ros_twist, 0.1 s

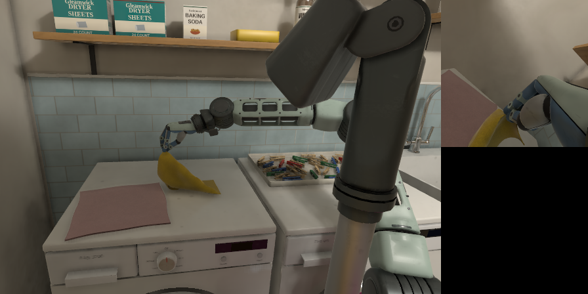R 747 413 1011, -1 50 -87, -3 87 50, 0, tips 11 38 103, 19 41 105, 3 41 105, -10 39 103, -23 40 92. Camera -96 398 1294, 93 -18 -31, -18 -98 3

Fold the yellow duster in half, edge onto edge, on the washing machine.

twist: {linear: {x: -0.001, y: 0.001, z: 0.000}, angular: {x: 0.00, y: 0.00, z: 0.00}}
gripper: {position: 0.000}
thumb: {thumb_x: 0.000, thumb_y: 0.000, thumb_z: 0.000}
index: {index_x: 0.000, index_y: 0.000, index_z: 0.000}
middle: {middle_x: 0.000, middle_y: 0.000, middle_z: 0.000}
ring: {ring_x: 0.000, ring_y: 0.000, ring_z: 0.000}
little: {little_x: 0.000, little_y: 0.000, little_z: 0.000}
